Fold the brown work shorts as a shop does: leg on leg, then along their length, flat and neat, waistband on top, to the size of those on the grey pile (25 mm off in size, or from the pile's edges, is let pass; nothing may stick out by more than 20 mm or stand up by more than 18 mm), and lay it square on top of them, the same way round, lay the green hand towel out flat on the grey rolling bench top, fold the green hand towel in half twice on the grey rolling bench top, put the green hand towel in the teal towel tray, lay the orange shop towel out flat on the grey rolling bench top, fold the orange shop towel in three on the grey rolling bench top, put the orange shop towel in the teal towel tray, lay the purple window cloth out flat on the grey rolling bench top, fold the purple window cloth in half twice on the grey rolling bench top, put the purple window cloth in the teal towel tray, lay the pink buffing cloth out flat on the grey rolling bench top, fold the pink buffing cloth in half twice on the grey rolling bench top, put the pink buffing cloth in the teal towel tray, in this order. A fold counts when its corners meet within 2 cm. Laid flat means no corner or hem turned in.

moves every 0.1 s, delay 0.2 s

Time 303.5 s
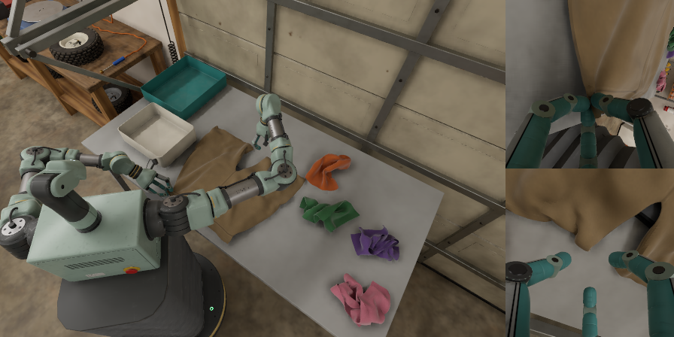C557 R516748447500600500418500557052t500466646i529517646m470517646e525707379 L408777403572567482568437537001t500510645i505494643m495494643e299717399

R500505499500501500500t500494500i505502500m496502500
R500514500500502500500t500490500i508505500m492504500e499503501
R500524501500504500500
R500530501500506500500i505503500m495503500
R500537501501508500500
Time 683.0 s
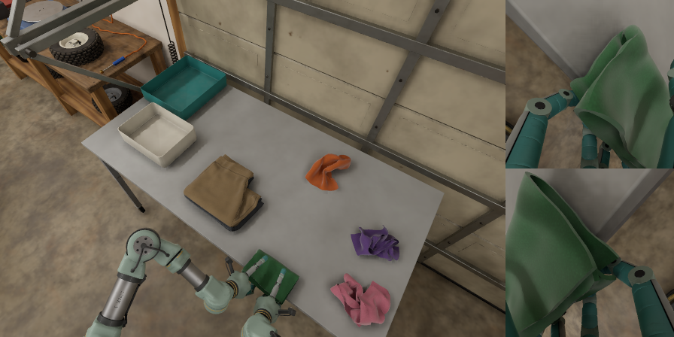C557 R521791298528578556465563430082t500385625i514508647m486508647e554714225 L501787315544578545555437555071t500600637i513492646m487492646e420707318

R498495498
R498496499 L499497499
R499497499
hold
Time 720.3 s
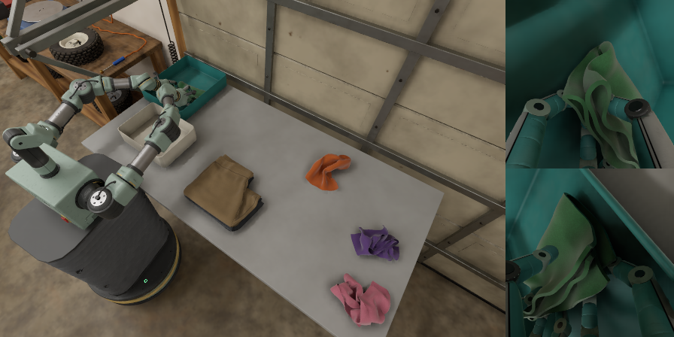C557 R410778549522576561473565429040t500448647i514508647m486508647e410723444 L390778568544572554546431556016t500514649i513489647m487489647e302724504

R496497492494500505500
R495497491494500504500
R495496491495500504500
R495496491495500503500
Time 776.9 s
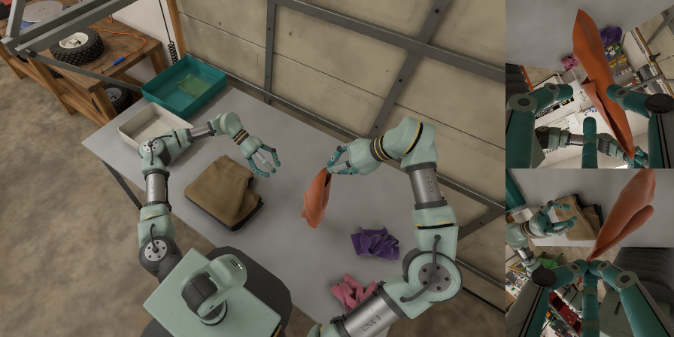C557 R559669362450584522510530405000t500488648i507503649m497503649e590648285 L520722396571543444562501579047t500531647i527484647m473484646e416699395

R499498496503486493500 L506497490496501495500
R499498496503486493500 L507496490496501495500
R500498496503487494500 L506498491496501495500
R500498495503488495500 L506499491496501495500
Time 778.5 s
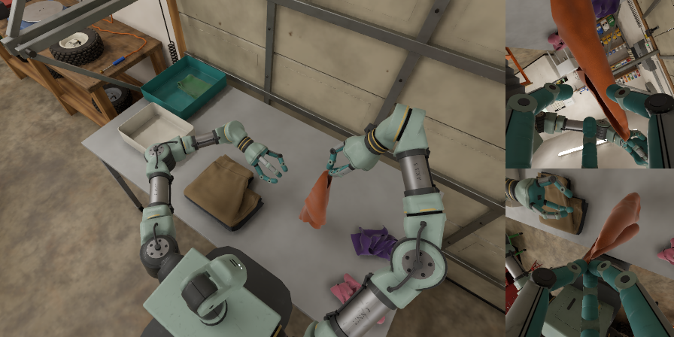C557 R559668360459591511550533420000t500488648i506503649m497503649e584644288 L525720390574525437565501576047t500531647i527484647m473484646e418706395

hold
hold
hold
hold
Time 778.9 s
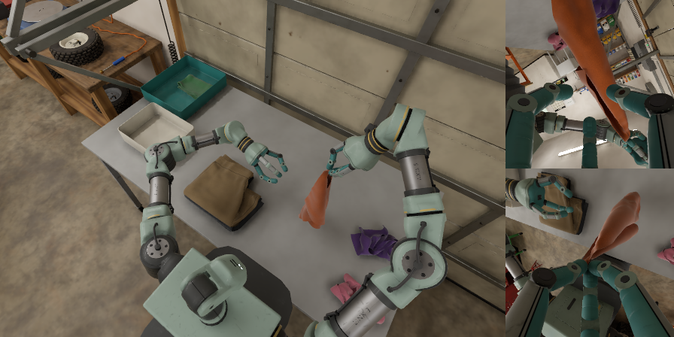C557 R559668360459591511550533420000t500488648i506503649m497503649e584644288 L525720389574525437565501576047t500531647i527484647m473484646e418706395

hold
hold
hold
hold
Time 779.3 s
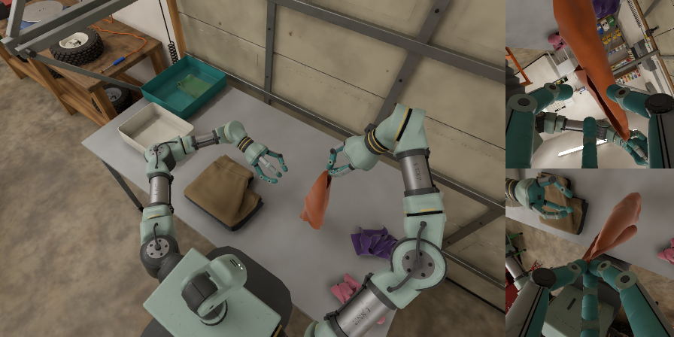C557 R559668360459591511550533420000t500488648i506503649m497503649e584644288 L525720389574525437565501576047t500531647i527484647m473484646e418706395

hold
hold
R504499502502501499500
R509499506504501497500
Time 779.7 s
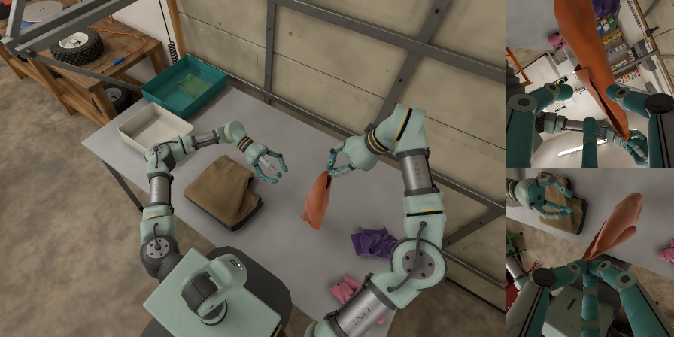C557 R559668360459591511550533420000t500488648i506503649m497503649e584644288 L525720389574525437565501576047t500531647i527484647m473484646e418706395

R515499512508502495500
R520499517510502492500
R526499521513503491500
R530499524514504490500
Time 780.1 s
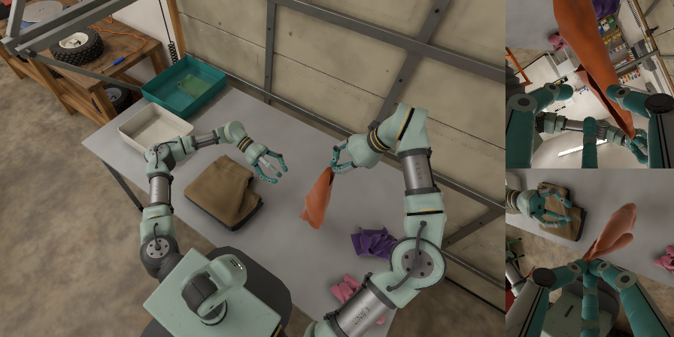C557 R563668363463591517550535421000t500488648i506503649m497503649e584644288 L525720390574525437565501576047t500531647i527484647m473484646e418706395

R530499524515504490500
R529498524514504489500
R528497523513504488500
R527498523512504488500
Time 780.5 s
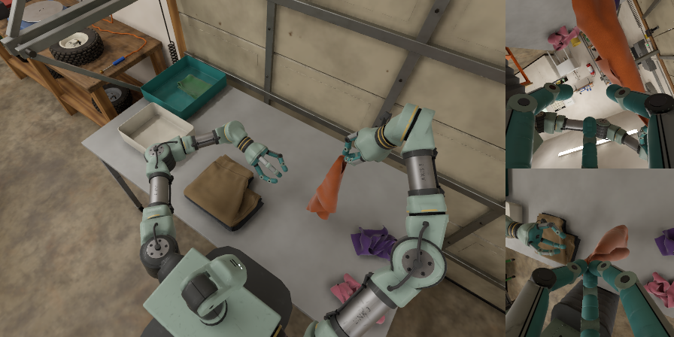C557 R574668373475591534552542426000t500488648i506503649m497503649e584645289 L525720390574525437565501576047t500531647i527484647m473484646e418706395

R526499523511504487500
R525501524510503488500
R527502524509503487500
R528503523508504487500
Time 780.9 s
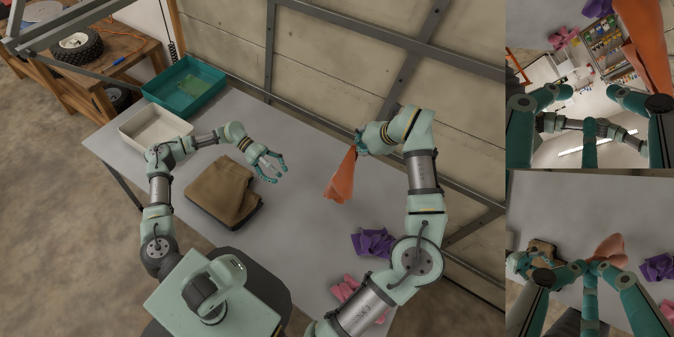C557 R585668384493587549555545430000t500488648i506503649m497503649e584647291 L525720389574525437565501576047t500531647i527484647m473484646e418706395

R526505521509504486500
R521506518509504487500
R512510509507503490500 L500500498501500501500
R502513500504502494500 L501503498502500502500
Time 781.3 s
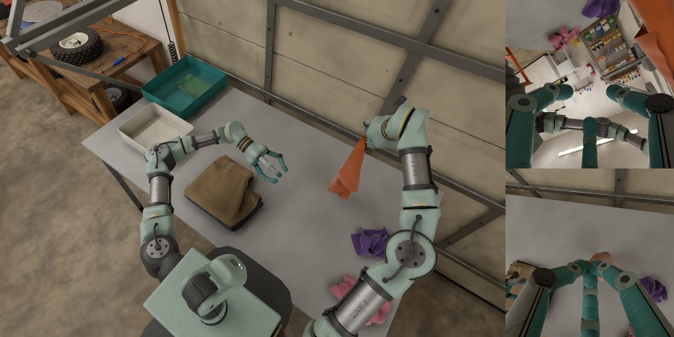C557 R595670394509581558560543432000t500488648i506503649m497503649e584649293 L525720390574525437565501576047t500531647i527484647m473484646e418706395

R494515492501501499500 L501507499503500502500
R489515487499500502500 L501509499503500502500
R487516484497499503500 L501511499503500502500
R486516482497499504500 L501511498502500502500
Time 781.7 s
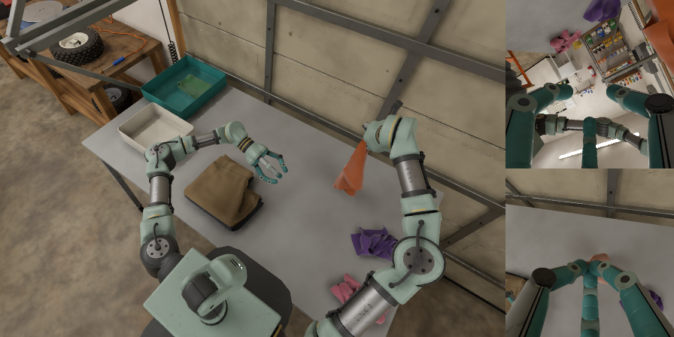C557 R595675394514579560560542432000t500488648i506503649m497503649e588651291 L526722390573528438565500576047t500531647i527484647m473484646e419706395

R485516481496498506500 L501511497502500502500
R485516479496498509500 L500511496502500502500
R483515477496498510500 L500511496502500502500
R482513476496499510500 L501511496502500502500
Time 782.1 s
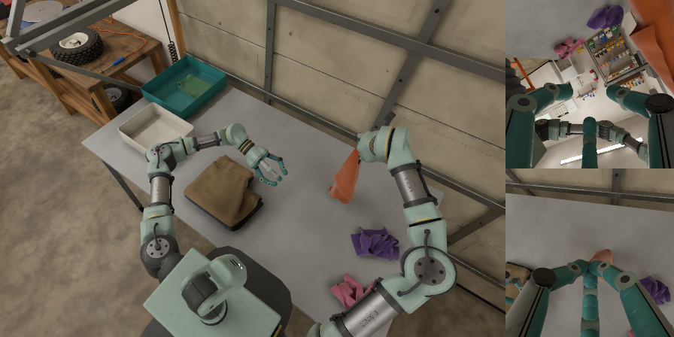C557 R590681388508582557559542431000t500488648i506503649m497503649e592652286 L526727390572532439565500576047t500531647i527484647m473484646e419707395

R482511476496499509500 L502511495502500502500
R482510476496499509500 L503511494502500502500
R481511476496498510500 L502511495502500502500
R480512477495498510500 L503511495502500502500
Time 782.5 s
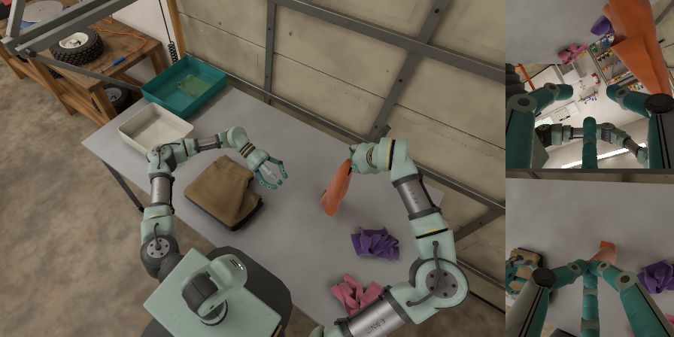C557 R583686379498585553555546430000t500488648i506503649m497503649e597655281 L526731389571535439565500576047t500531647i527484647m473484646e419708395

R479513478495498510500 L503511495502500502500
R480513478494499509500 L503512494
R479512477494499509500 L502511495501499502500
R479511476493499509500 L501511494501499502500
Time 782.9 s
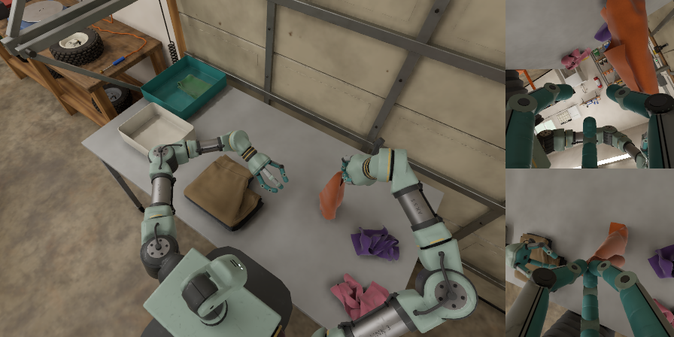C557 R575692370485587547550548428000t500488648i506503649m497503649e601658276 L528737387570538440565500576047t500531647i527484647m473484646e421709395

R478511476494499509500e505506494 L501510494502500502500
R479511476494499509500 L502510494e506500501
R482511477494500508500 L503509495502500501500
R484510480494500507500 L503507495501500501500
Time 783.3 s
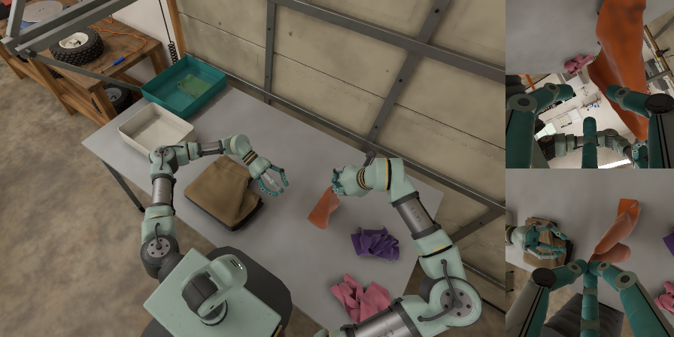C557 R567696362475588540545547424000t500488648i506503649m497503649e604660273 L528741385570541441565500576047t500531647i527484647m473484646e421710395

R487508484495499506500 L503506495501500501500
R489506488497499505500 L502504496501500501500
L501502497
R497500496499500501500
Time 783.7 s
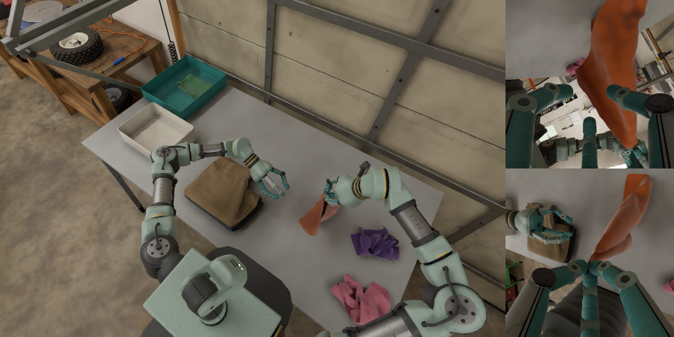C557 R562700356468588534542546422000t500488648i506503649m497503649e606663271 L529744384569542442565500576047t500531647i527484647m473484646e422710395

hold
hold
hold
hold
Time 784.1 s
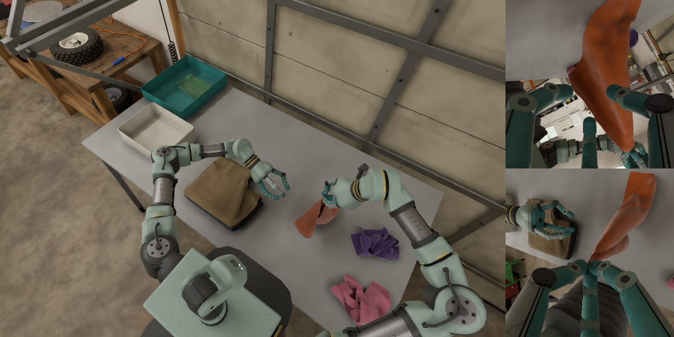C557 R561700355467588533542545421000t500488648i506503649m497503649e606663271 L529745384569543442565499576047t500531647i527484647m473484646e422710395

hold
hold
hold
hold
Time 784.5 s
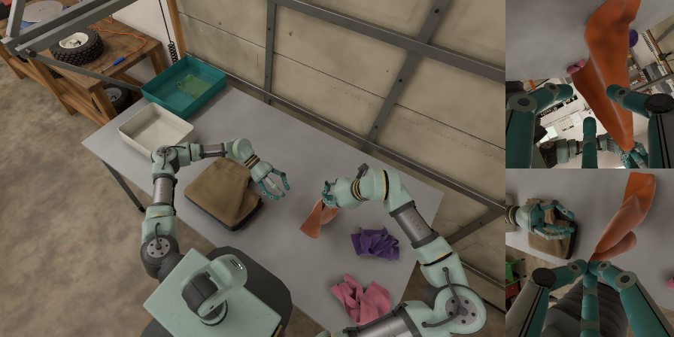C557 R561700355467588533542545421000t500488648i506503649m497503649e606663271 L529745384569543442564499576047t500531647i527484647m473484646e422710395

hold
hold
hold
hold
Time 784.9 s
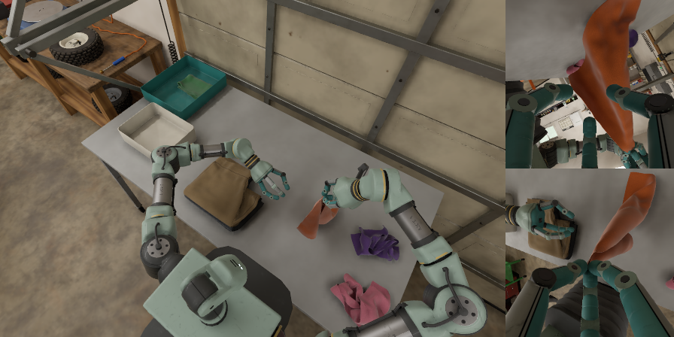C557 R561700355467588533542545421000t500488648i506503649m497503649e606663271 L529745384569543442564499576047t500531647i527484647m473484646e422710395

hold
hold
hold
hold
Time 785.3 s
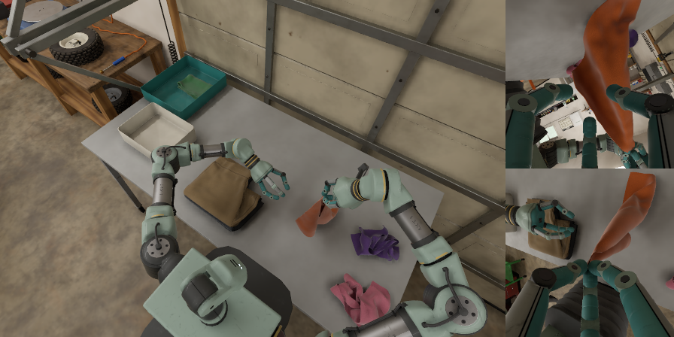C557 R561700355467588533542545421000t500488648i506503649m497503649e606663271 L529745384569543442564499576047t500531647i527484647m473484646e422710395

hold
hold
hold
hold
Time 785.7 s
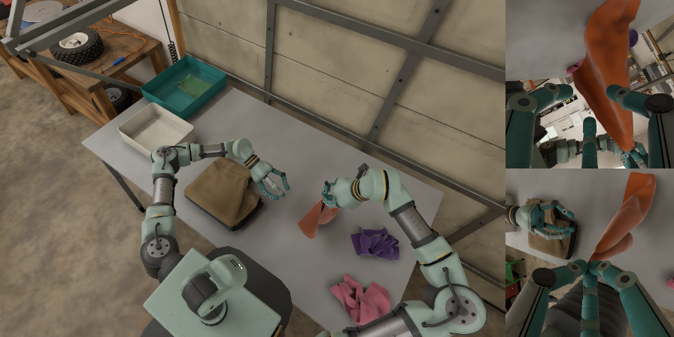C557 R561700355467588533542545421000t500488648i506503649m497503649e606663271 L529745384569543442564499576047t500531647i527484647m473484646e422710395

hold
hold
hold
hold
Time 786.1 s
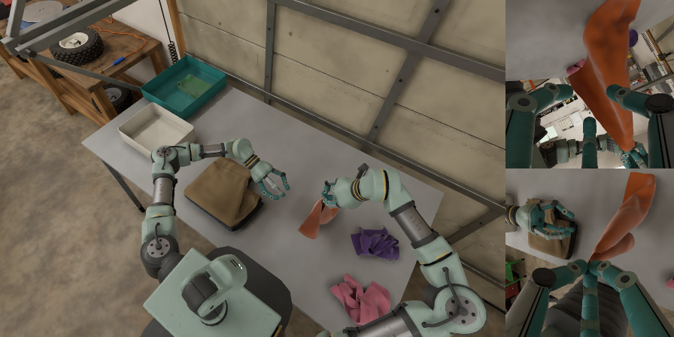C557 R561700355467588533542545421000t500488648i506503649m497503649e606663271 L529745384569543442564499576047t500531647i527484647m473484646e422710395

hold
hold
hold
hold
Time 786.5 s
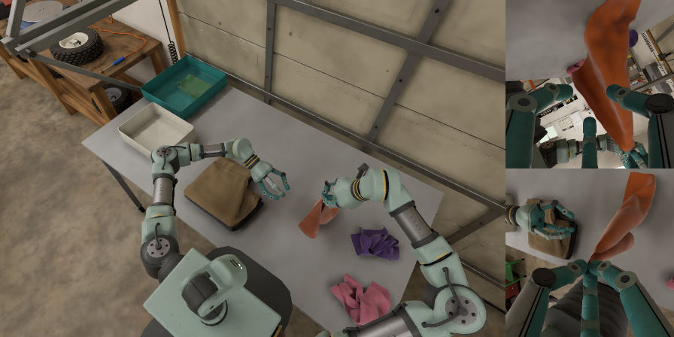C557 R561700355467588533542545421000t500488648i506503649m497503649e606663271 L529745384569543442564499576047t500531647i527484647m473484646e422710395

hold
hold
hold
hold
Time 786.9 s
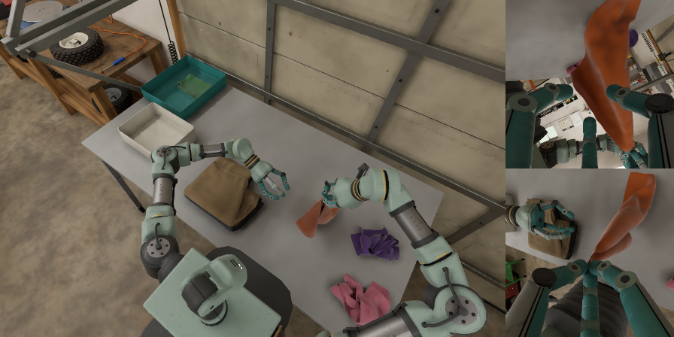C557 R561700355467588533542545421000t500488648i506503649m497503649e606663271 L529745384569543442564499576047t500531647i527484647m473484646e422710395

hold
hold
hold
hold
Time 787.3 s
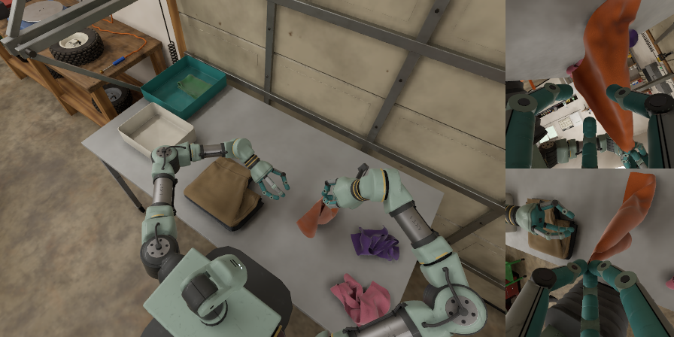C557 R561700355467588533542545421000t500488648i506503649m497503649e606663271 L529745384569543442564499576047t500531647i527484647m473484646e422710395

hold
hold
hold
hold
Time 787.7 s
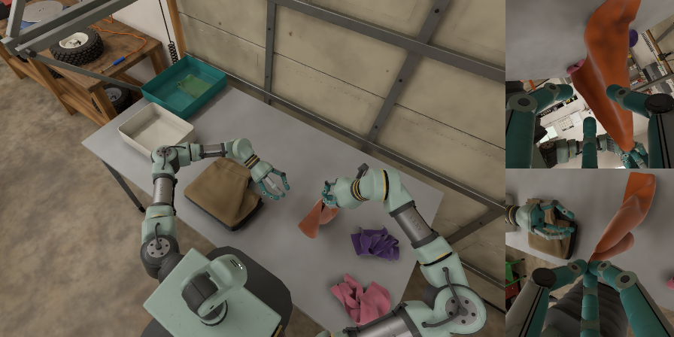C557 R561700355467588533542545421000t500488648i506503649m497503649e606663271 L529745384569543442564499576047t500531647i527484647m473484646e422710395

hold
hold
hold
L501500493t500505500i504498500m496498500
L501502487499499500500t500506500i505497500m495497500
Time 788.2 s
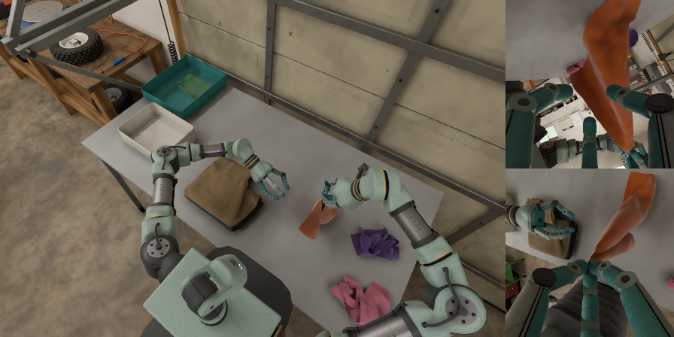C557 R561700355467588533542545421000t500488648i506503649m497503649e606663271 L529745384569543442564499576047t500531647i527484647m473484646e422710395

L502506479i505497500m495497500
L501508474499498499500
L502510468499497498500t500501500
L502512465499497498500
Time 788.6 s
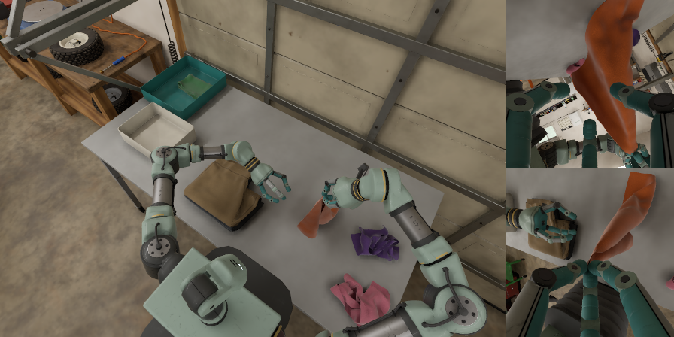C557 R561700355467588533542545421000t500488648i506503649m497503649e606663271 L530746379570542442564500577058t500537647i532482647m468482646e421711395

L503514462499497498500
L505514462499496499500
L510512465498496499500
L515509470498497498500
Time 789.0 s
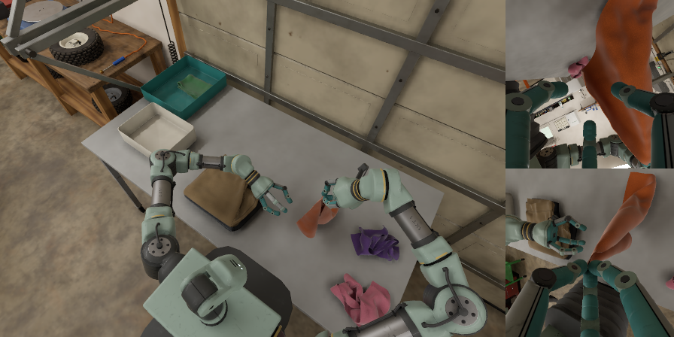C557 R561700355467588533542545421000t500488648i506503649m497503649e606663271 L531751367573540444561500579059t500537647i533481647m467481646e419715394

L517508476499498499500
L516507481
L516505485
L516504487
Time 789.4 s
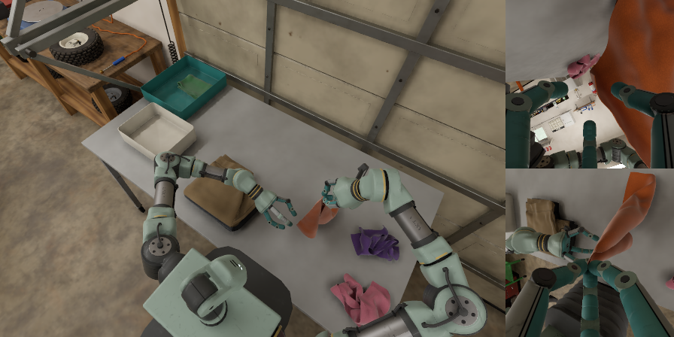C557 R561700355467588533542545421000t500488648i506503649m497503649e606663271 L537755357576538446558500582059t500537647i533481647m467481646e425717395

L516503488
L515501490
L512500491
L509499493
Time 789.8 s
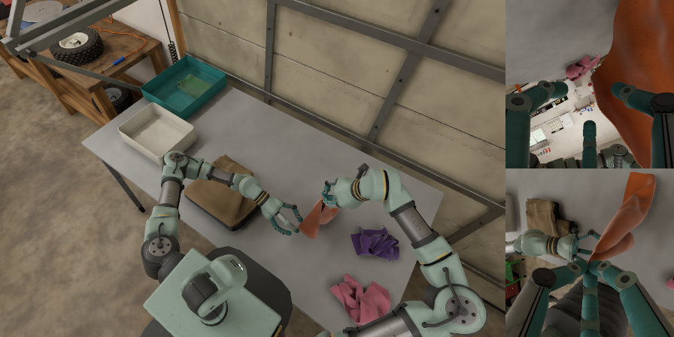C557 R561700355467588533542545421000t500488648i506503649m497503649e606663271 L543757353575538446558501582059t500537647i533481647m467481646e432718395

hold
hold
hold
hold
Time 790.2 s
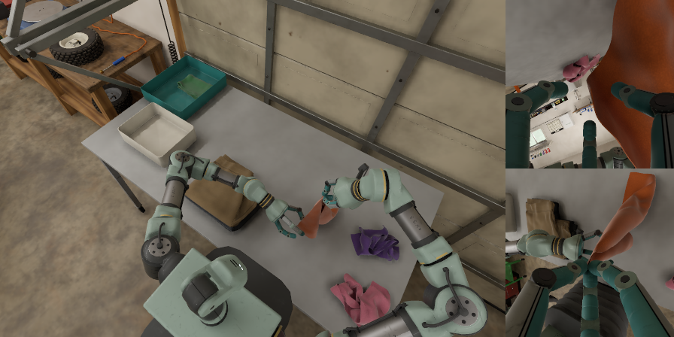C557 R561700355467588533542545421000t500488648i506503649m497503649e606663271 L546757351576538447558500582059t500537647i533481647m467481646e435717396

hold
hold
hold
hold
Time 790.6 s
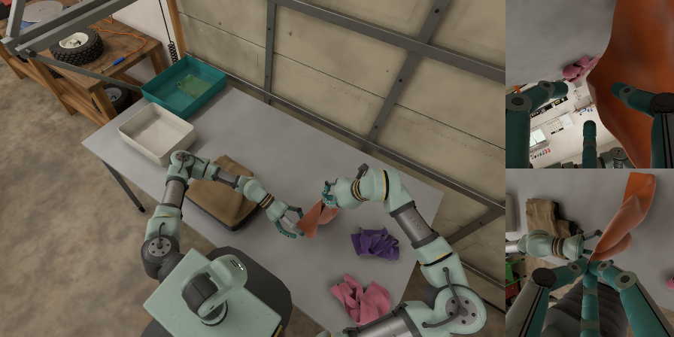C557 R561700355467588533542545421000t500488648i506503649m497503649e606663271 L546757351576538447558500582059t500537647i533481647m467481646e434717396

L500499500t500498500i498501500m501501500
L500499501t500494500i495503500m504502500
L500499502
L501499502t500494500i495503500m504502500
L501500503t500494500i495503500m504502500
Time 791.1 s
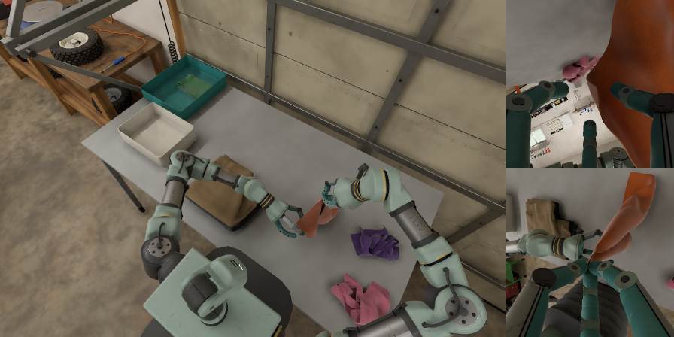C557 R561700355467588533542545421000t500488648i506503649m497503649e606663271 L546757351576538446558500582054t500534647i530483647m469482646e434718395

L501500502t500494500i495503500m504502500
L500499501t500494500i495503500m504502500
Lt500494500i495503500m504503500
Lt500495500i495503500m504503500
